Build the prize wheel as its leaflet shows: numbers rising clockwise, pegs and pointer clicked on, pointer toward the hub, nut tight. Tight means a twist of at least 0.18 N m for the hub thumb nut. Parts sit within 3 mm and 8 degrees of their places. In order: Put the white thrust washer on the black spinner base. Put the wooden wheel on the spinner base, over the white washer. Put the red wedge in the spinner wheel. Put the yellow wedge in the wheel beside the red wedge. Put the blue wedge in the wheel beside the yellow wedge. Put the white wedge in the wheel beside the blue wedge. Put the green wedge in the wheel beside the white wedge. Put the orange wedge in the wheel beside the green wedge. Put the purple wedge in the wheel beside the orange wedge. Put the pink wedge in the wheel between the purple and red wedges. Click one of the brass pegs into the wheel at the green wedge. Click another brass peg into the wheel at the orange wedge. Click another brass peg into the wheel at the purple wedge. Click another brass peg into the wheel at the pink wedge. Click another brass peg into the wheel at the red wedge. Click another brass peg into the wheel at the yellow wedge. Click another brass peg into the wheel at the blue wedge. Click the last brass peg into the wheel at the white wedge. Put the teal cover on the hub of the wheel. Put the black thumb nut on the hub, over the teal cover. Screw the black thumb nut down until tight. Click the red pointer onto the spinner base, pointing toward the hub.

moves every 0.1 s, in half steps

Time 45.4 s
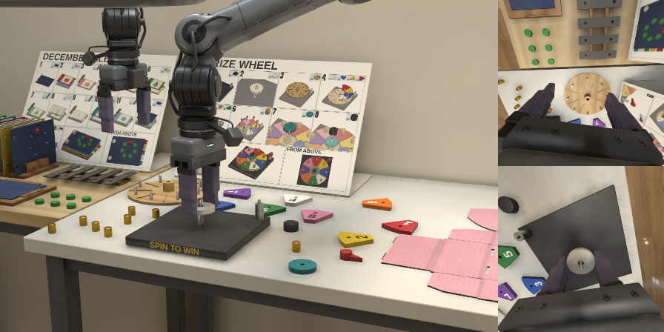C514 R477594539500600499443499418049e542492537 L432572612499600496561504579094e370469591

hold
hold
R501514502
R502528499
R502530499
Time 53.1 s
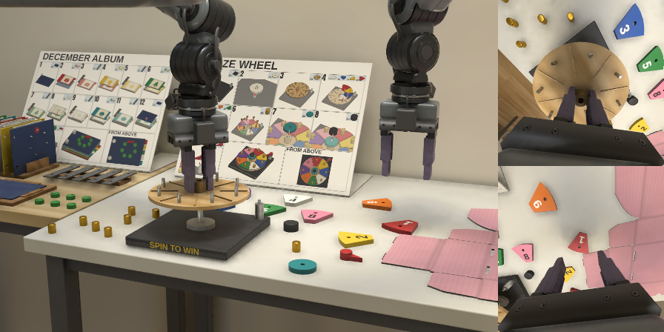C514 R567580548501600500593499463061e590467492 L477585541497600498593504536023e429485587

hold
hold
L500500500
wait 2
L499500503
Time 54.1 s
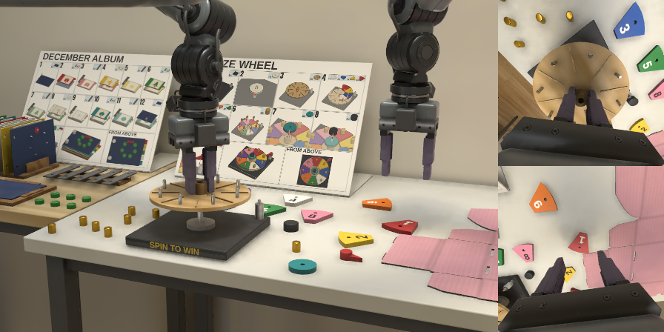C514 R567581548501600500593499463061e590467492 L477587542497600498593504536023e430485587

L500522500
L501520497
L501516497
L500514500
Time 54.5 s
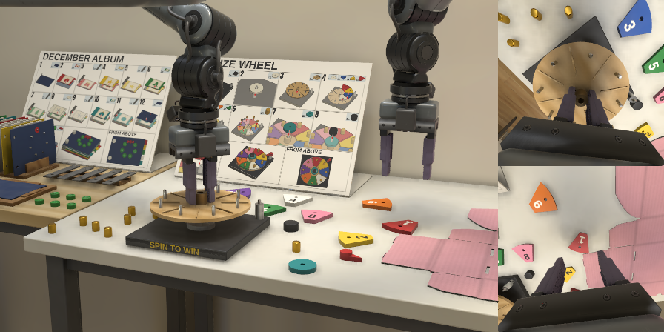C514 R567581548501600500593499463061e590467492 L477591542497600497593504536023e430488586

L501512502
L500506500
hold
hold
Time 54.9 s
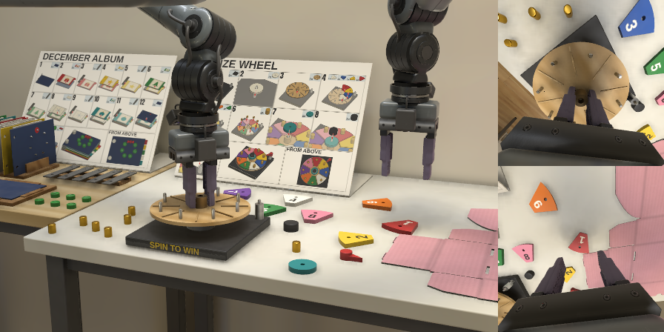C514 R567581548501600500593499463061e590467492 L477593542497600498593504536023e430489586

L502514499
L502528499
L502526499
L500514500
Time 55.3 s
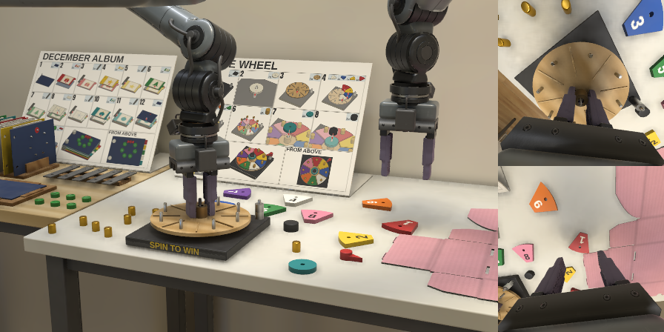C514 R567581548501600500593499463061e590467492 L477597542497600498593504536023e430492585

hold
hold
L500500500
hold
L500500500500500500515
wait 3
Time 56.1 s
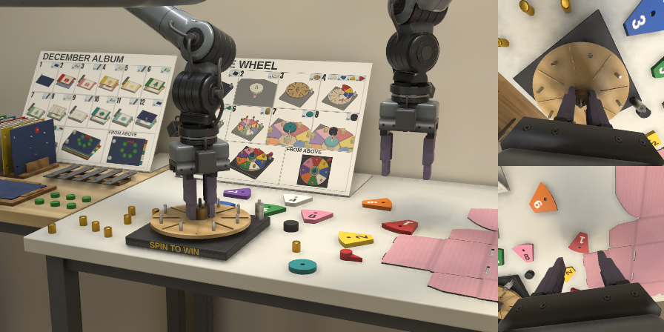C514 R567581548501600500593499463061e590467492 L477598542497600498593504536025e430492585

hold
hold
R500502500500496500500 L500496500
R500514500500480500500e501522497 L500470500
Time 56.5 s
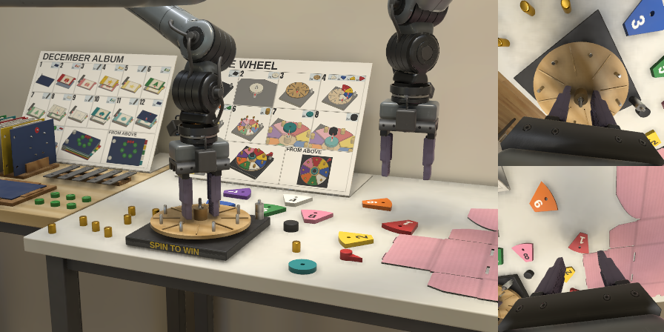C514 R567581548501600500594499466061e590467492 L477597542497600497593504536038e430492585

R501526502500458500507e499528498 L499446503e501464511
R501538502500426500500e497526506 L496442505e496456514
R502544503500402500500e494522510 L492454507500496500500
R501548497500394500500e494522510 L475476521500488500500
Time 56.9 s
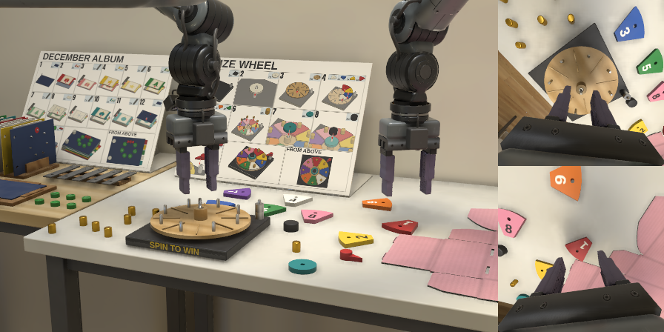C514 R567590548501600500597499526068e589473494 L476585543497600498592503538038e429485588

R499544498500400500500e493524508 L455490539500482500500
R499538503500428500500 L430500562500472500500
R497530504501460502500 L413504581500462500500
R498516501501482502500 L401504593500456500500
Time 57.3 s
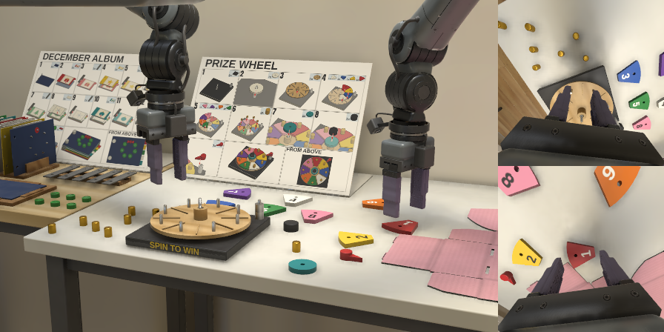C514 R566598548500600500574500567068e587478496 L459585559498600497580503559038e409482594

L394502596500454500500e355476508
R500500500 L394502596500454500500e357472495
L397502594500454500500e366480481
L396502593500454500500e376480471
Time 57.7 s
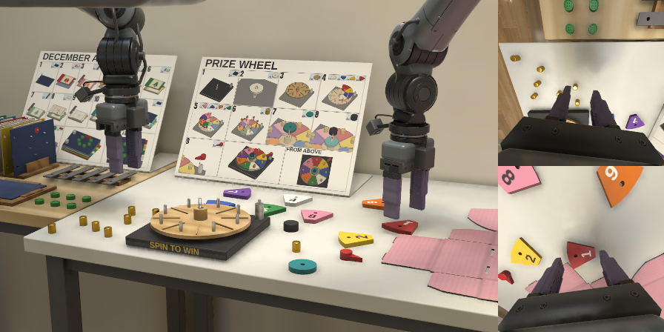C514 R566598548500600501574500568068e587478496 L434586580499600497554503584038e377477593

L395498591500456500500e385478463
L408490581500462500500e409478464
L424486565500468500500
L449486545501478502500
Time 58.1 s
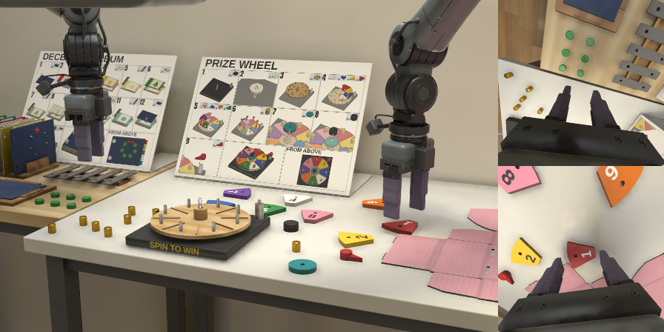C514 R566598548500600501574500568068e587478496 L414583596500600496529503596038e356473585

L470488528501486502500
L487494514
hold
L502500499500500500500
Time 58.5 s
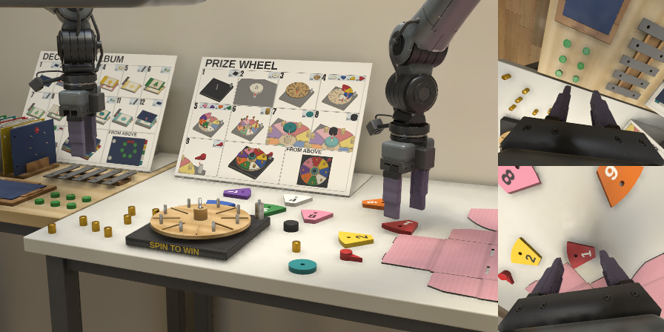C514 R566598548500600501574500568068e588478496 L412582599500600497525503597038e352472583

L502500499
hold
hold
R501526502500502500500
R503548501500504500500
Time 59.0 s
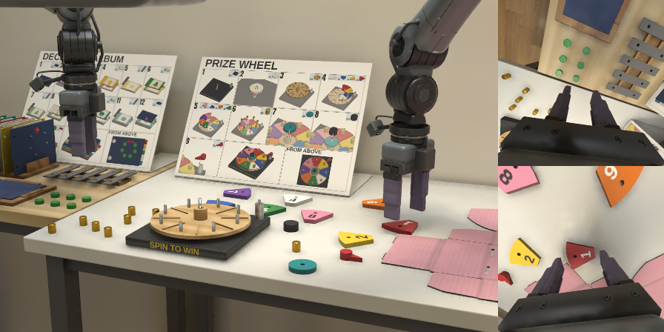C514 R567600548500600501574499567068e587479497 L412582598500600497525503597038e353472583

R500540500
R500516500
R500504500
hold
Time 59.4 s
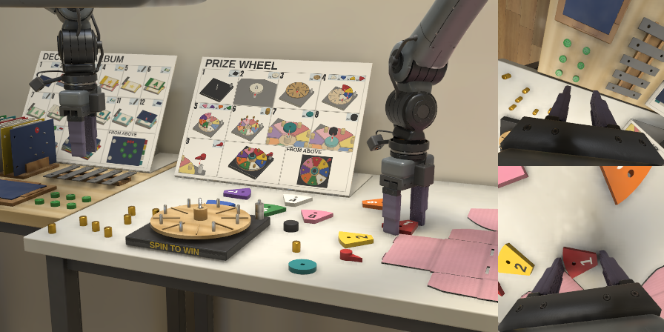C514 R567605548500600501575499566068e586483498 L412582598500600497525503597038e353472583

R500502500500500500460
R500500500500500500460
R500500500500500500460
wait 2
R500500500500500500460
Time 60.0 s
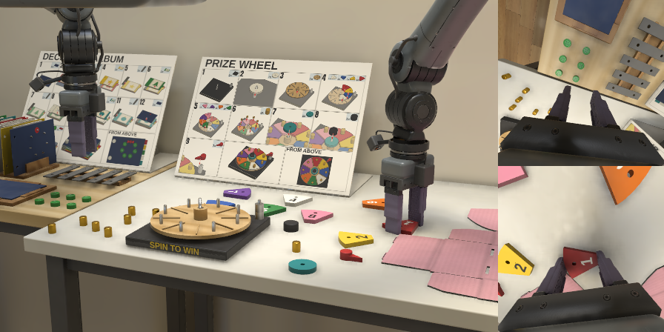C514 R567605548500600501575499566057e586483498 L412582598500600497525503597038e353472583

R500500500500500500490
R500500500500500500490
R500500500500500500490
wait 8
R486468499500520500500
R466438501500542500500
R441428506500566500500
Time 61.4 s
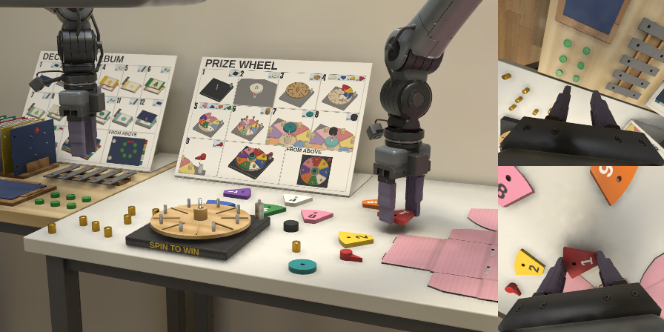C514 R563598548500600501584499554057e587480496 L412582598500600497525503597038e353472583

R418432509500586500500
R399456508497596499500
R386488509498598501500
R377504509500598500500
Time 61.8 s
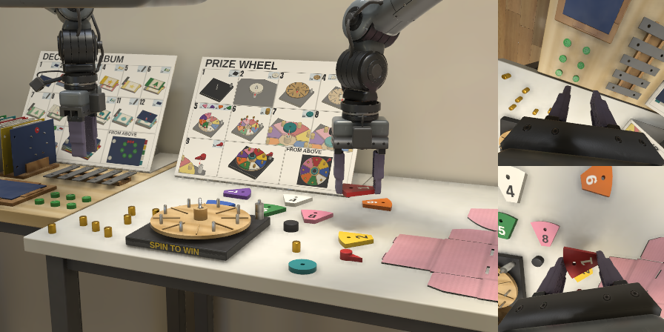C514 R543589551501600500599499486057e584482501 L412582598500600497525503597038e353472583

R376502508500598500500
R378500507500596500500
R378500507500596500500e437540563
R377500505500598500500e430540562
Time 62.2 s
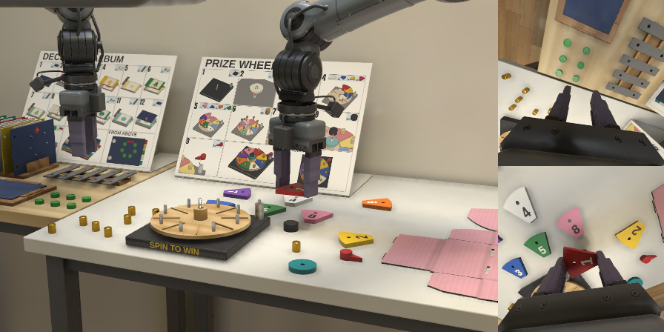C514 R516589552501600500563499423057e572492514 L412582598500600497525503597038e353472583

R379500506500600500500e422542557
R385500507498602501500e417542551
R396498508500600500500e423520550
R418496505500590500500e435482555
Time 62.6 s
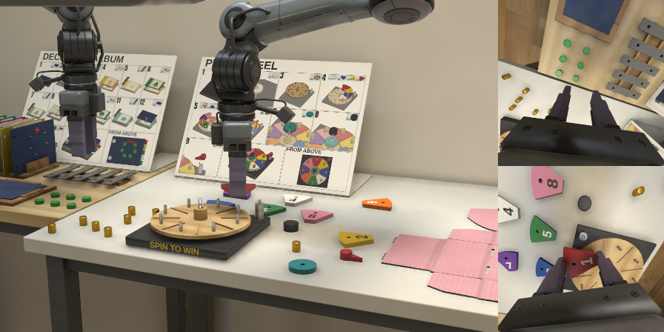C514 R491589553500600499492499400057e555500527 L412582598500600497525503597038e353471583

R447504504500566500500e454470544
R477516504500534500500e475486521
R493518499500512500500e491500505
R499508498501504502500
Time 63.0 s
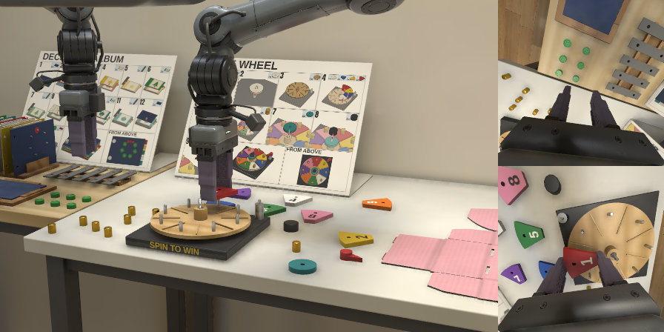C514 R484591553500600499461499408057e547496533 L412582598500600497525503597038e353472583

R500502500
hold
hold
R499502498500502500500e496492505
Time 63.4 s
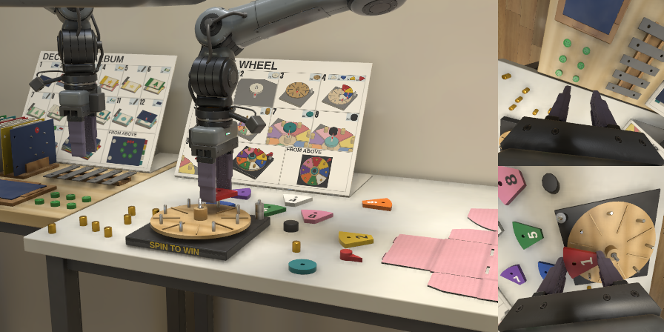C514 R484591553499600499460499408057e548496532 L412582598500600497525503597038e353472583

R499506498e493488508
R500512500500502500500e492494507
R500516500e494496506
R497516499e493498504
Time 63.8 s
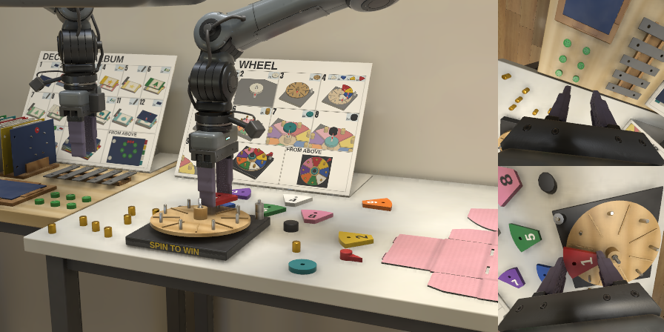C514 R484594553500600499459499409057e547495534 L412582598500600497525503597038e353472583

R499516498
R499516498
hold
hold
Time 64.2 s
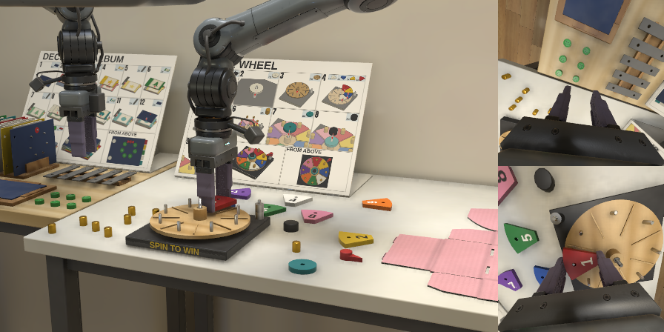C514 R483596552500600499459499409057e546495534 L412582598500600496525503597038e353472583

hold
hold
hold
R498506501500496500500
R497510502500492500514
